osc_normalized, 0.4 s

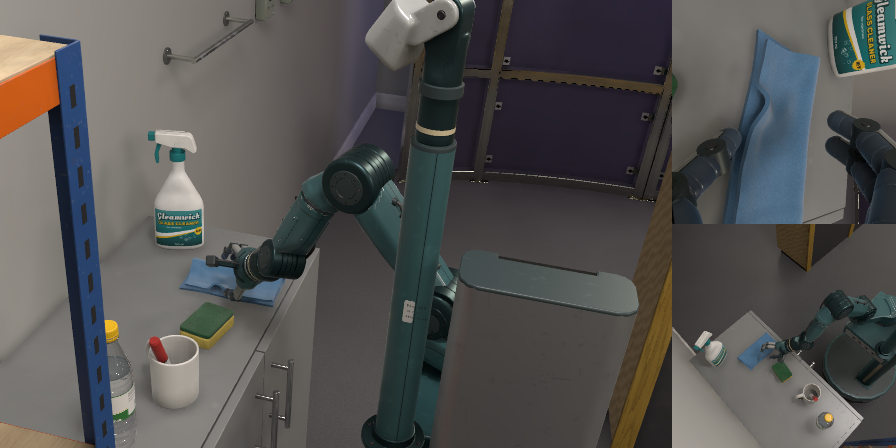R 325 544 868, 53 61 -58, 63 17 76, 55, tips 0 -35 122, 10 34 123, -10 34 123. Camera -889 95 1695, 86 17 -48, 24 -97 7

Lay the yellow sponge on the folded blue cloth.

[-0.114, 0.000, 0.075, -0.264, 0.194, 0.335, -0.66, 0.000, -0.028, 0.001, 0.000, 0.033, 0.001, 0.000, 0.033, 0.001]
